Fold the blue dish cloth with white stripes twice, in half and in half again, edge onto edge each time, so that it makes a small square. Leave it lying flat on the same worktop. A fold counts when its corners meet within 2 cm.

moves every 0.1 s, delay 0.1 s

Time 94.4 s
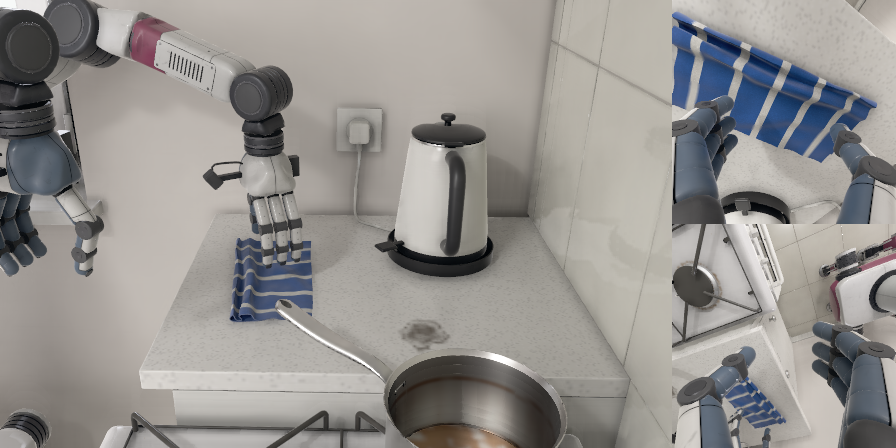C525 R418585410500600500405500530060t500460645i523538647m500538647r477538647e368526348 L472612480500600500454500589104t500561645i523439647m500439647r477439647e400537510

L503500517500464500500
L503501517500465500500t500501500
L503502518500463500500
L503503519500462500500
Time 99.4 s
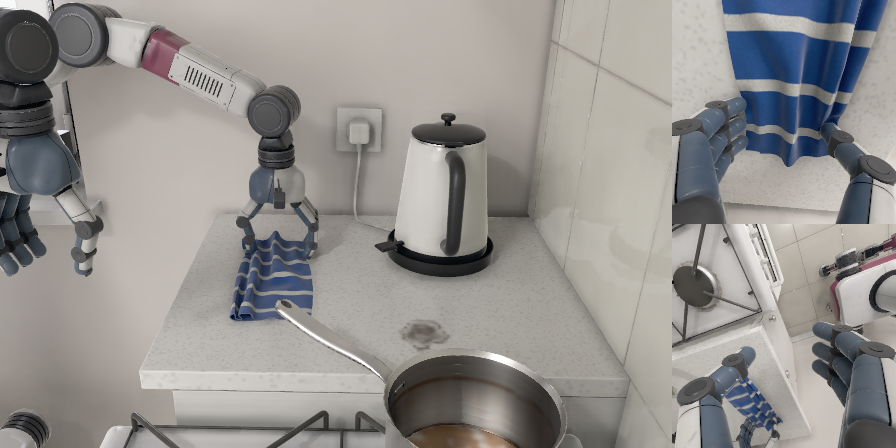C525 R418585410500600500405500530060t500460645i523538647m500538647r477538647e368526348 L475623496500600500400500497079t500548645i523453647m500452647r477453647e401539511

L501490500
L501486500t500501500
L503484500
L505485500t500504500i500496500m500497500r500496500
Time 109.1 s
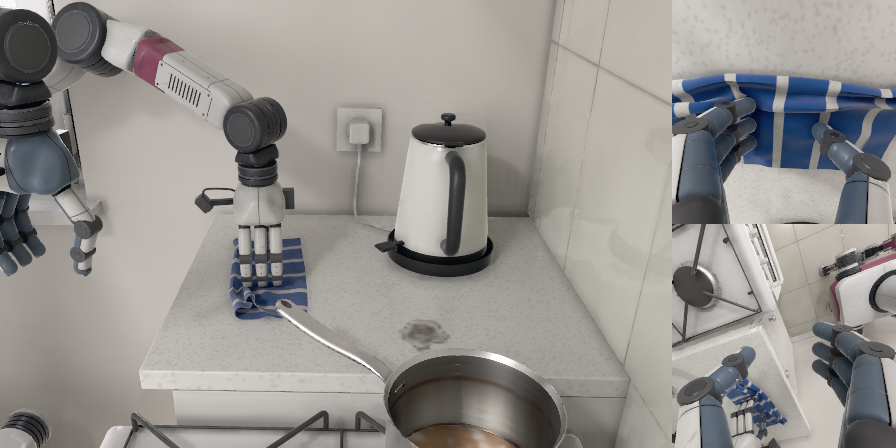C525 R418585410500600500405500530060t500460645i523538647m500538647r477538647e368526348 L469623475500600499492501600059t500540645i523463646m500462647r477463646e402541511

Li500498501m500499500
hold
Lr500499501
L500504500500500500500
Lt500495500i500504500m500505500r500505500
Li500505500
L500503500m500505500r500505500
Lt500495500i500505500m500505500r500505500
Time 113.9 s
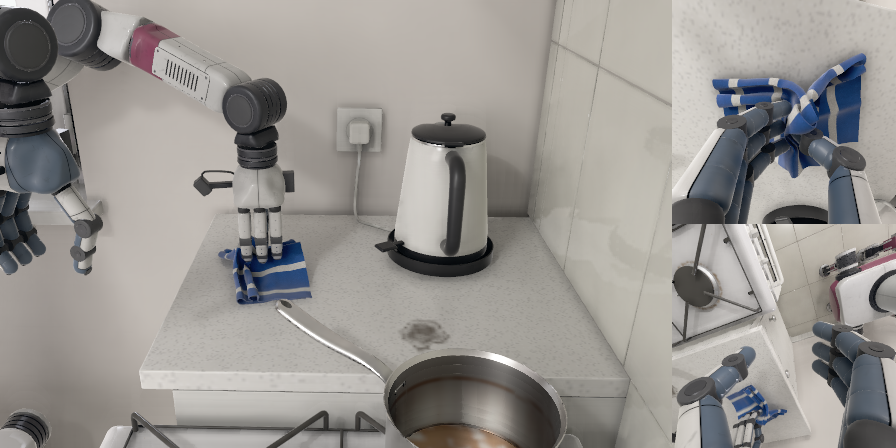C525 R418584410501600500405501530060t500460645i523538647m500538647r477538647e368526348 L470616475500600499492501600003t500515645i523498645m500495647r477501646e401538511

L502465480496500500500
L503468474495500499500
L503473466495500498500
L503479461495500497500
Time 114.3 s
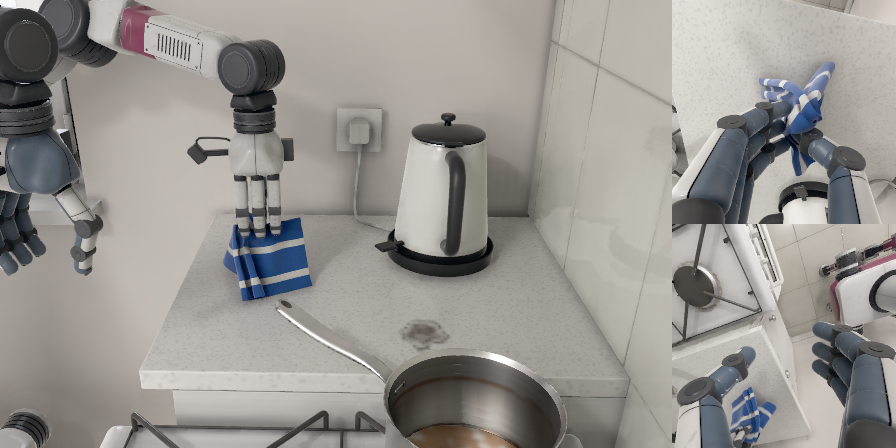C525 R418584410501600500405501530060t500460645i523538647m500538647r477538647e368526348 L470600465501600492492508599003t500515645i523498645m500495647r477502646e399536507

L503486461496500495500m500506498
L503493466496500493500
L502497480
L500499493499500498500
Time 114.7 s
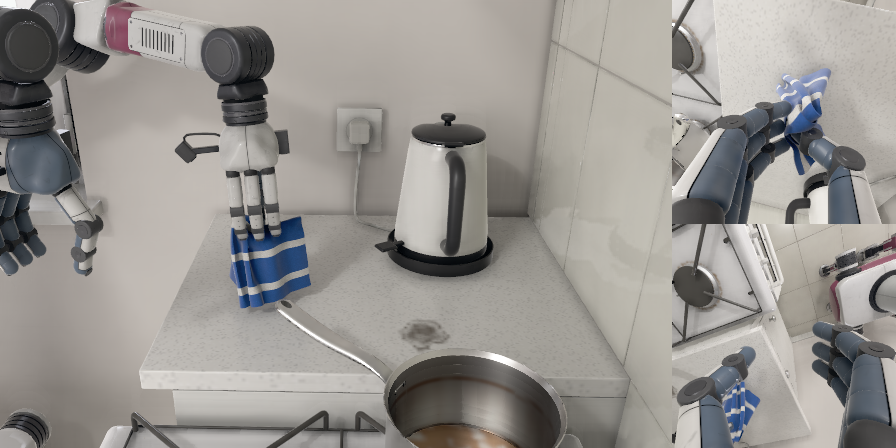C525 R418584410500600500405500530060t500460645i523538647m500538647r477538647e368526348 L471595451508599487493513599003t500515645i523498645m500494648r477502646e398537499

hold
hold
hold
L501500500
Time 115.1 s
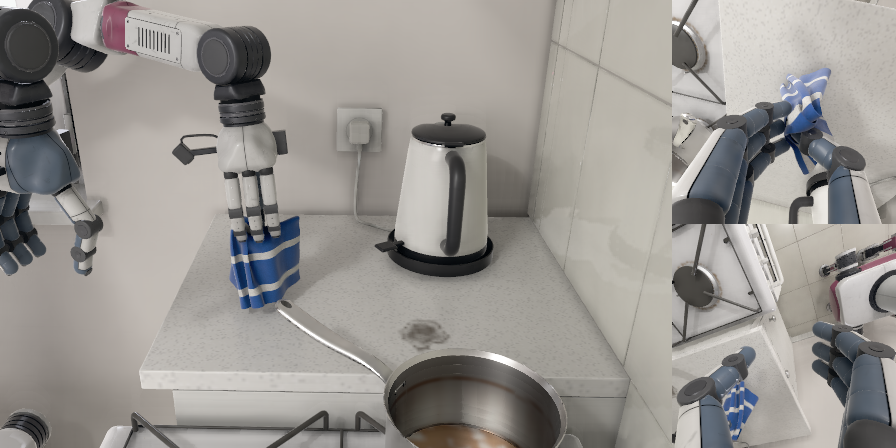C525 R418584410500600500405501530060t500460645i523538647m500538647r477538647e368526348 L471594449510599487493514599003t500515645i523498645m500494648r477502646e398536498

hold
hold
hold
hold
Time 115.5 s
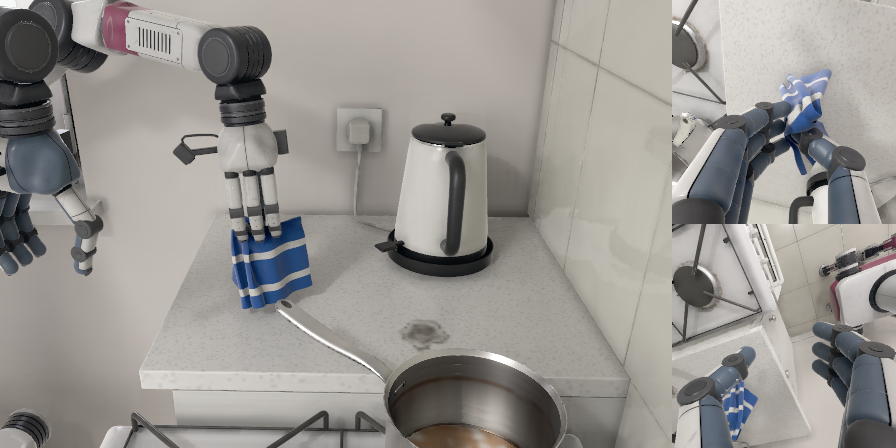C525 R418584410500600500405500530060t500460645i523538647m500538647r477538647e368526348 L472594449510599486493514599003t500515645i523498645m500494648r477502646e398536498

hold
hold
hold
hold
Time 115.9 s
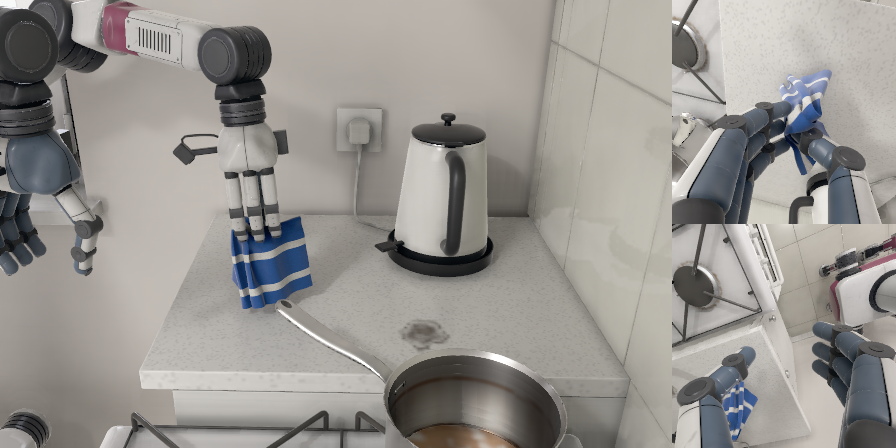C525 R418584410500600500405501530060t500460645i523538647m500538647r477538647e368526348 L472594449510599486493514599003t500515645i523498645m500494648r477502646e398536498

hold
hold
hold
hold
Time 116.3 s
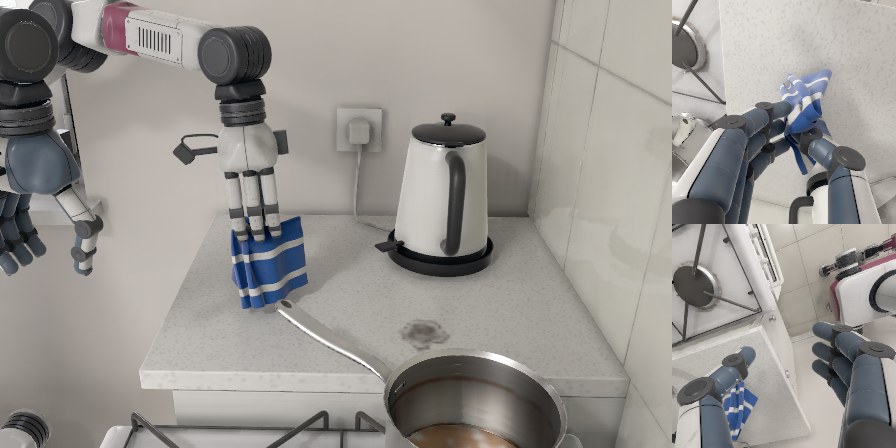C525 R418584410500600500405501530060t500460645i523538647m500538647r477538647e368526348 L472594449510599486493514599003t500515645i523498645m500494648r477502646e398536498

hold
hold
hold
hold
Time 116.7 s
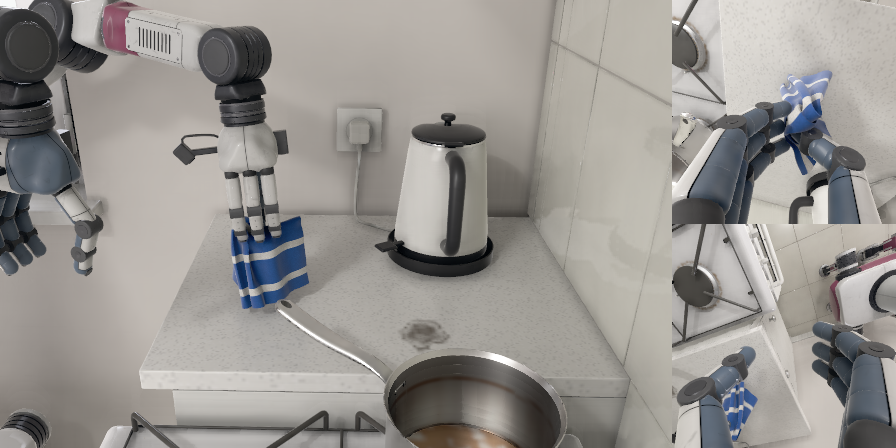C525 R418584410500600500405500530060t500460645i523538647m500538647r477538647e368526348 L472594449510599486493514599003t500515645i523498645m500494648r477502646e398536498

hold
hold
hold
L500500503495500502500
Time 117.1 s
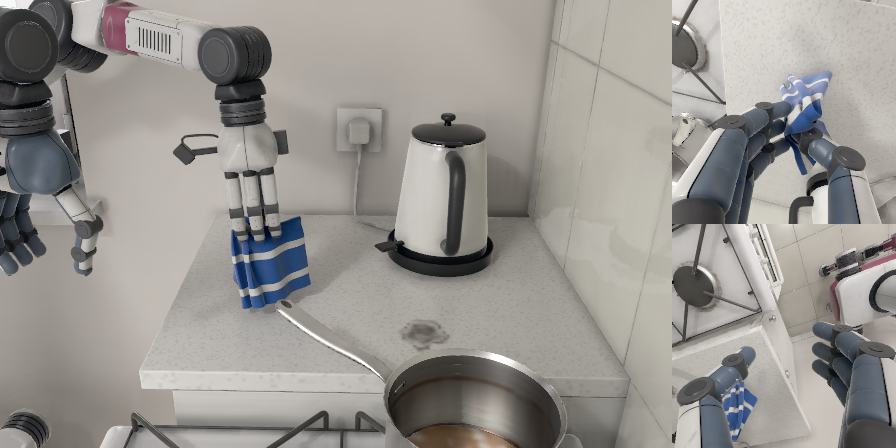C525 R418584410500600500405500530060t500460645i523538647m500538647r477538647e368526348 L472594449510599486493514599003t500515645i523498645m500494648r477502646e398536498

L500501506489500504500
L500502510486501504500
L499503512485501504500
L499505515485501502500
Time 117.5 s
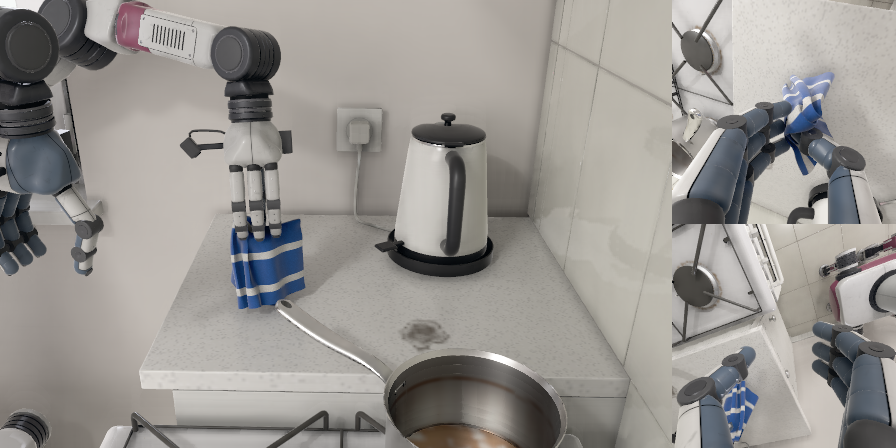C525 R418584410500600500405500530060t500460645i523538647m500538647r477538647e368526348 L472595452505596471492529595003t500515645i523498645m500494648r477502646e399536506

L499509518487500500500
L498513521491500500500
L497516522494500500500
L498517521
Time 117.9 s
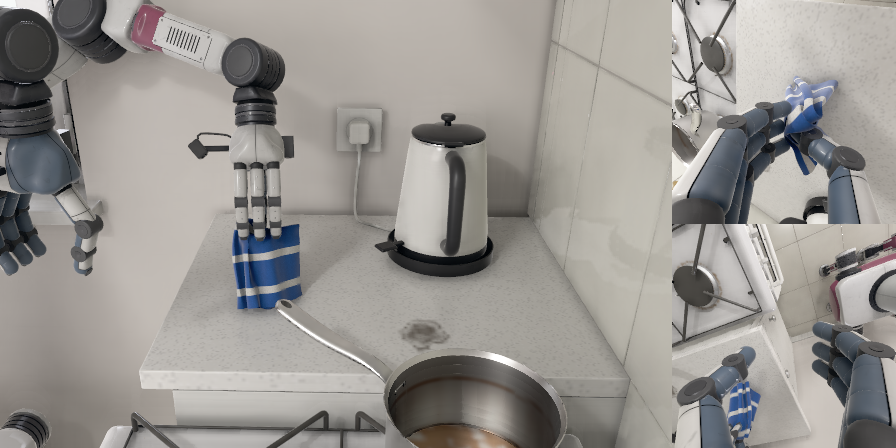C525 R418584410501600500405501530060t500460645i523538647m500538647r477538647e368526348 L471599459504590456492544589003t500515645i523498645m500494648r477502646e400536522

L498516520
L499511512
hold
hold
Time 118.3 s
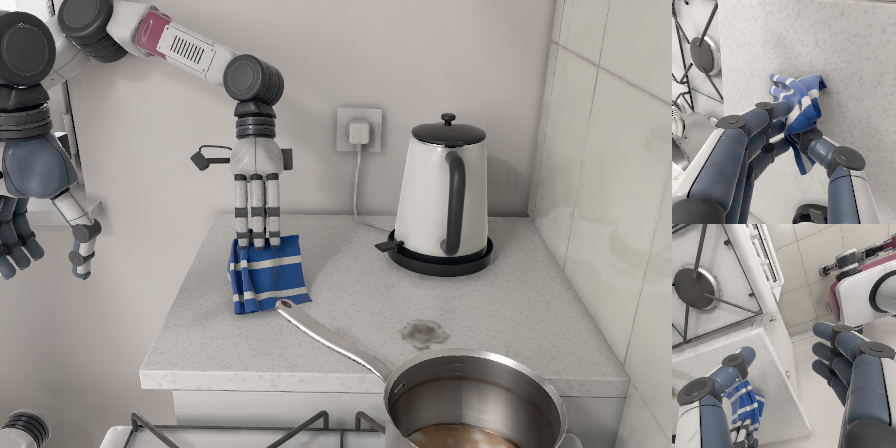C525 R418585408501600501405500530060t500460645i523538647m500538647r477538647e368526348 L470605464503589455493545589003t500515645i523498645m500494648r477502646e400537529

hold
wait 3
Le496493494
Le495488485
Le494487480
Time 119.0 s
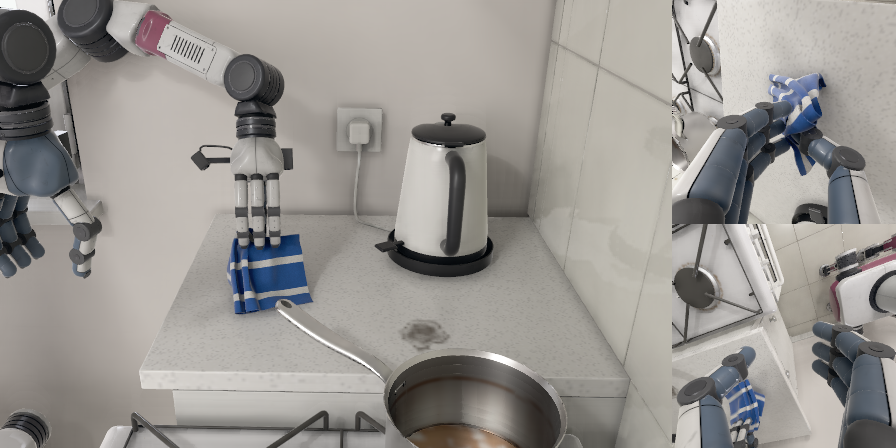C525 R418584409501600500405500530060t500460645i523538647m500538647r477538647e368526348 L470605464503589455493545589003t500515645i523498645m500494648r477502646e399536528

Le495487478
L501501499e494490476
Le495492480
hold
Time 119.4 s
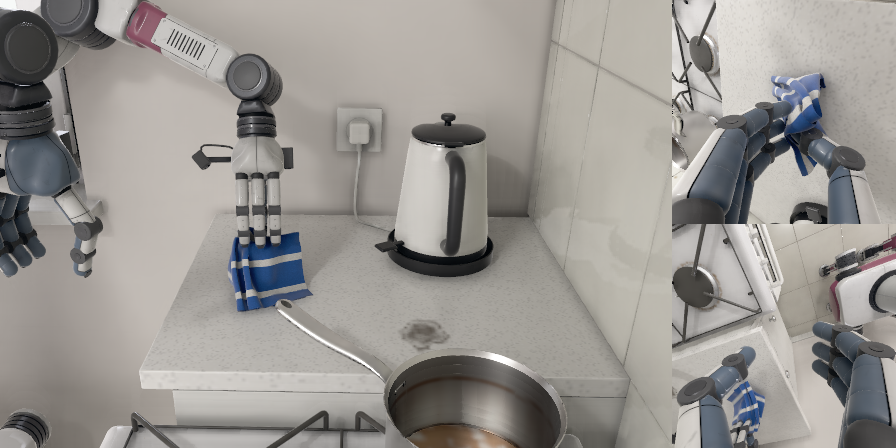C525 R418585410500600500405500530060t500460645i523538647m500538647r477538647e368526348 L470605466503589455492545589003t500515645i523498645m500494648r477502646e397531519

hold
hold
hold
hold
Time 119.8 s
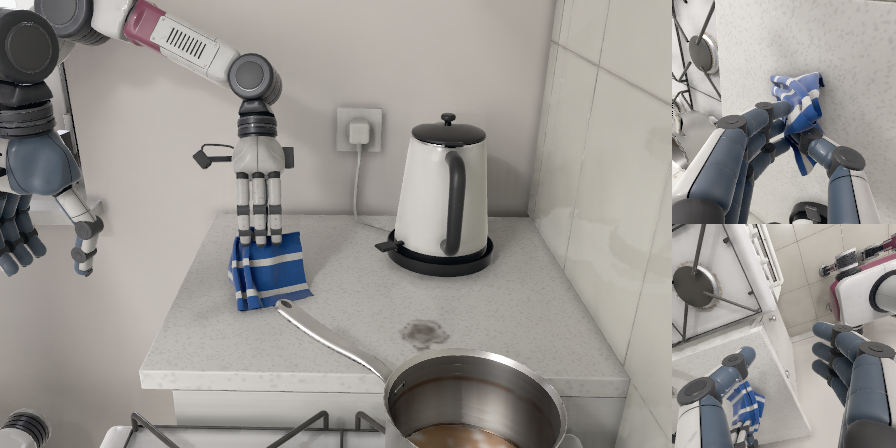C525 R418585410500600500405500530060t500460645i523538647m500538647r477538647e368526348 L470605466504589455492545589003t500515645i523498645m500494648r477502646e396530517

hold
hold
L499506507502500500500
L498513513505500500500
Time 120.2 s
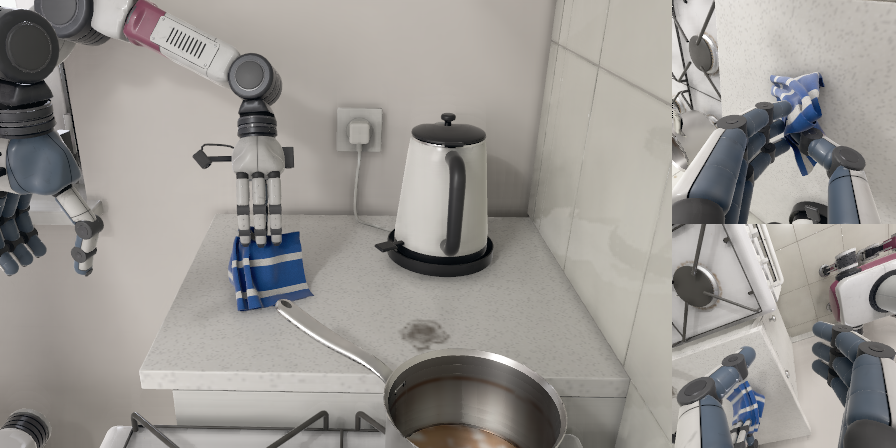C525 R418585410500600500405500530060t500460645i523538647m500538647r477538647e368526348 L470605466504589455492545589003t500515645i523498645m500494648r477502646e396530517

L497517517506500500500
L497519519507501500500
L498518521507500500500
L498516520507500501500
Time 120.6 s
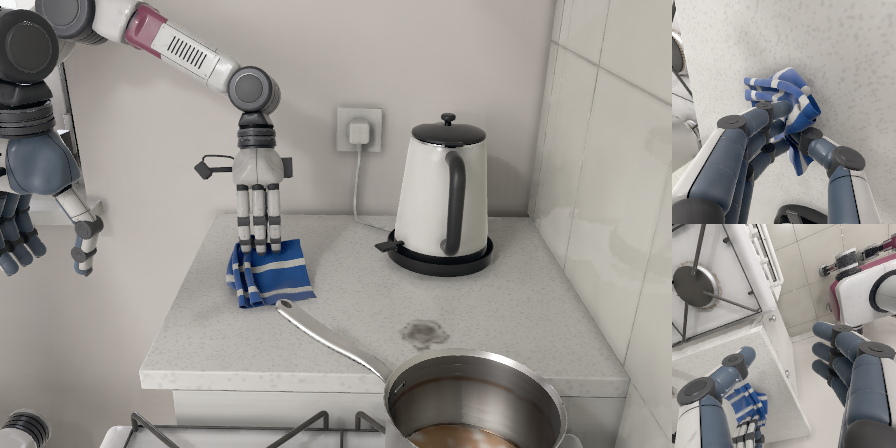C525 R418584410500600500405500530060t500460645i523538647m500538647r477538647e368526348 L469612474503593463493537593003t500515645i523498645m500494648r477502646e396530517

L498513519506500501500
L498511518506500501500
L498509519505500500500
L498508518503500500500
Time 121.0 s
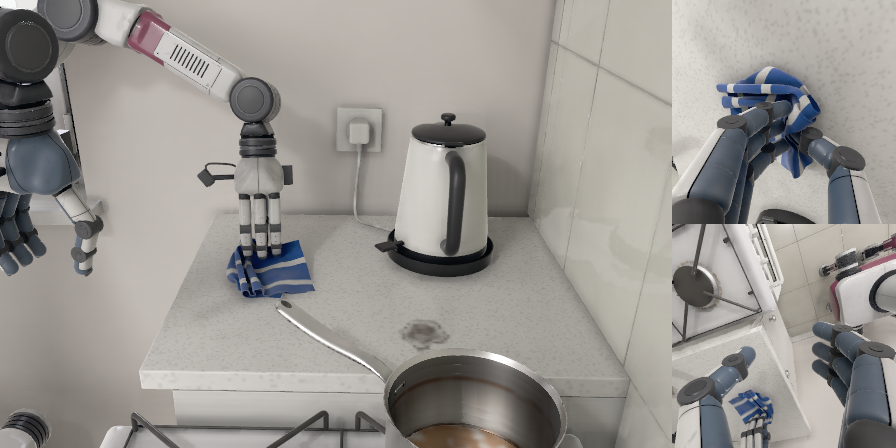C525 R418584410500600500405500530060t500460645i523538647m500538647r477538647e368526348 L469617481503595470492530595003t500515645i523498645m500494648r477502646e396531517

L499506515502500500500
L500504510502500500500
L500502505
hold
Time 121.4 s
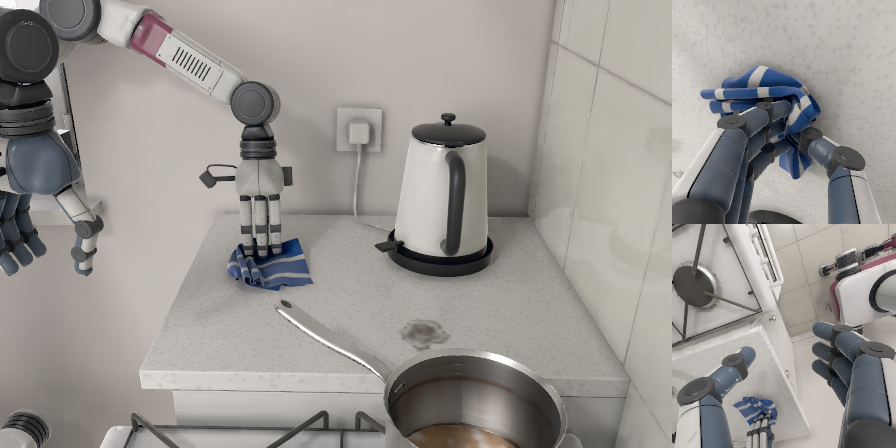C525 R418584410500600500405500530060t500460645i523538647m500538647r477538647e368526348 L468620488503597474493526596003t500515645i523498645m500494648r477502646e396531519

hold
hold
L500491495501499501500
L501482490503498502500
L502475485504497502500
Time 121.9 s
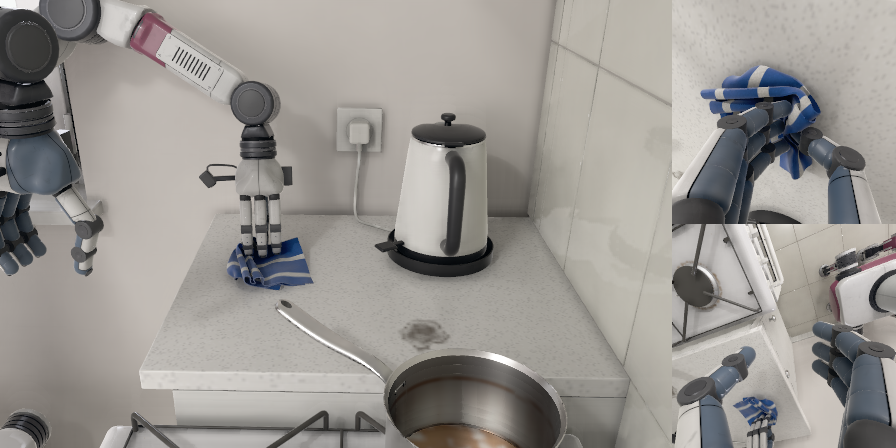C525 R418584410500600500405500530060t500460645i523538647m500538647r477538647e368526348 L468620488502597474492526596003t500515645i523498645m500494648r477502646e396530519

L503473483505495501500
L503472483504492501500
L502473483504488501500e495495475
L503473483503483501500e492495473
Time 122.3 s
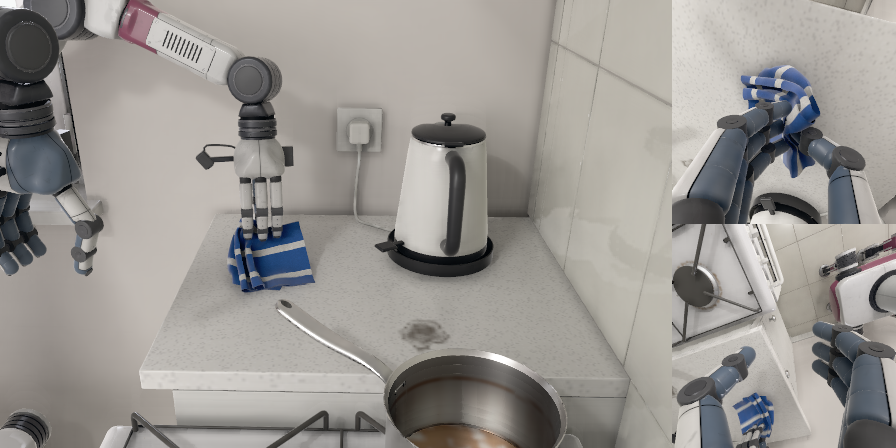C525 R418584410500600500405500530060t500460645i523538647m500538647r477538647e368526348 L469610482502598481486520597003t500515645i523498645m500494648r477502646e394528510

L503474482503478501500e491496474
L504478483503474500500e494498478
L504482485502473500500e493499480
L504487487501472500500
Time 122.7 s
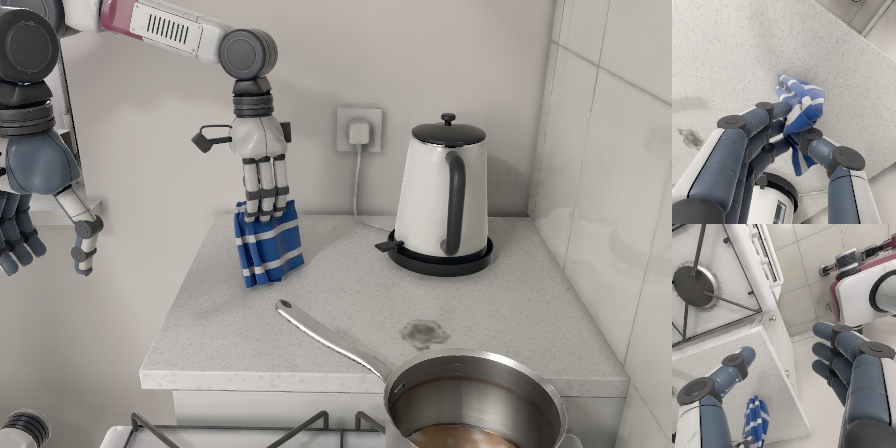C525 R418584410500600500405500530060t500460645i523538647m500538647r477538647e368526348 L471597474506599487455514588003t500515645i523498645m500494648r477502646e391526500

L505490488500471500500
L505493490500471500500e500504490
L506495493500472500500e503505496
L505497494500472500500e502504499
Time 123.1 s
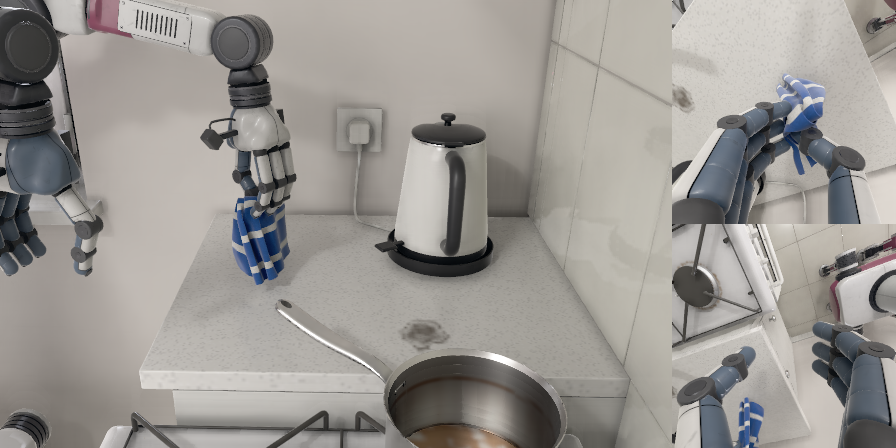C525 R418584410500600500405500530060t500460645i523538647m500538647r477538647e368526348 L472593469510599491426513566003t500515645i523498645m500494648r477502646e390527493

L504499495500472500500e502504499
L502500496500473500500e502504496
L503501497500474500500e502505496
L503500497500479499500
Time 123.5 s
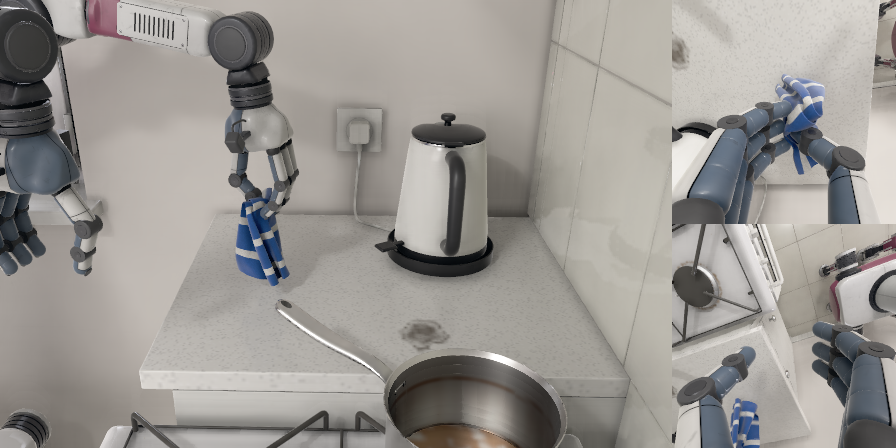C525 R418584410501600500405501530060t500460645i523538647m500538647r477538647e368526348 L474592467513599496406513531003t500514645i523498645m500494648r477502646e391530492

L501499498500486499500e503502499
L500500499500493500500
hold
hold
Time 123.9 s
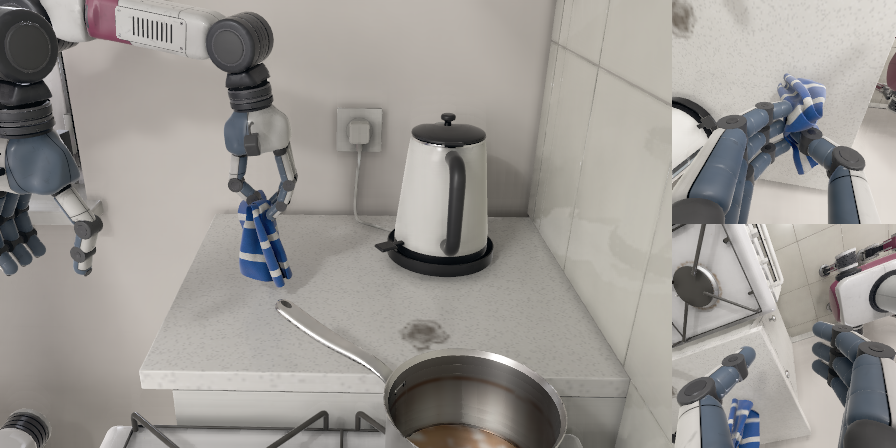C525 R418584410500600500405501530060t500460645i523538647m500538647r477538647e368527348 L475592466514599499401514504003t500514645i523498645m500494648r477502646e392531491

hold
hold
hold
hold
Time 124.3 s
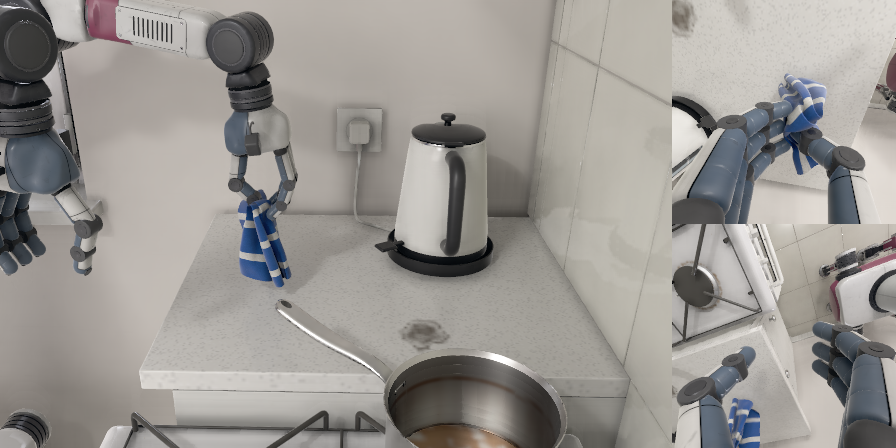C525 R418584410501600500405501530060t500460645i523538647m500538647r477538647e368526348 L475592466514599499401514504003t500514645i523498645m500494648r477502646e392531491

L500500500
hold
hold
L500500500500499500500
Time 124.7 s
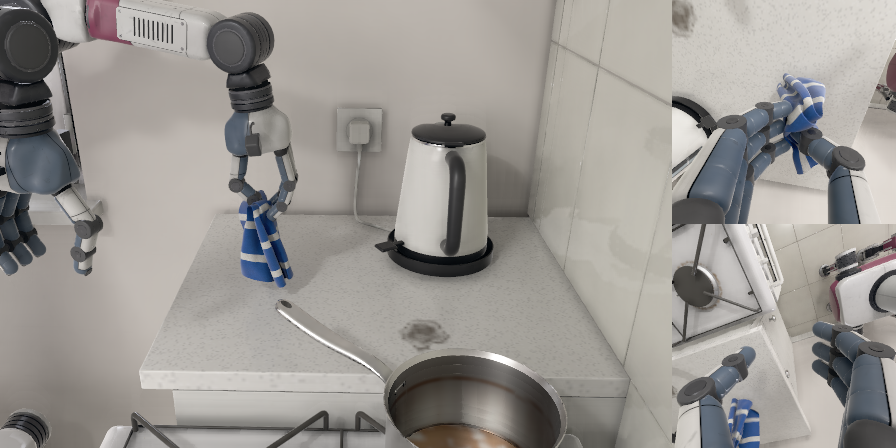C525 R418584410501600500405501530060t500460645i523538647m500538647r477538647e368526348 L475592466514599499401514504003t500514645i523498645m500494648r477502646e392531491

L500500500
hold
hold
hold
